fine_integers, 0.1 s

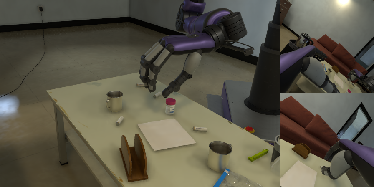R 567 -511 148, 24 -40 -88, 44 -77 47, 38, tips 27 52 216, 37 114 218, 7 119 218, -22 121 213, -48 125 191. L 575 58 277, -14 -96 -25, -98 17 -9, 168, tips 26 18 216, 37 -182 218, 7 -183 219, -22 -184 213, -49 -181 180. Camera 1414 -423 525, -89 -16 -43, -20 98 4
56660,-51129,14848,25779,6914,1876,3817,2702,5215,21559,3659,11388,21778,714,11916,21807,-2173,12087,21273,-4816,12480,19107,57497,5751,27679,12160,-15410,10412,16800,2625,1847,21621,3687,-18232,21832,698,-18291,21925,-2194,-18396,21275,-4911,-18073,18003

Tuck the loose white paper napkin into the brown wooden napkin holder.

58440,-49613,11684,27236,7461,1229,4460,2602,4415,21759,3659,11988,21979,714,12016,21907,-2178,12145,21281,-4811,12462,19106,57494,5719,27680,12126,-15413,10413,16800,2625,1847,21621,3687,-18232,21832,698,-18291,21925,-2194,-18396,21275,-4911,-18073,18003
